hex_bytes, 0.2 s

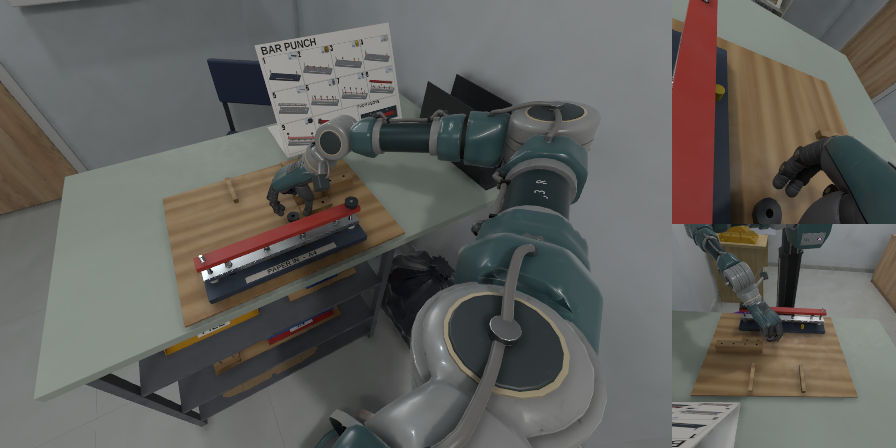R -101 507 478, 0 100 0, -99 0 12, 43, tips 15 18 124, 24 76 126, 7 77 126, -9 40 66, -22 39 59. Base. Camera 1349, 0 76 65, 100 0 0

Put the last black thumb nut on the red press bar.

7FC80D8188008008008D5800800800800800800800800800800800800800800800800800800
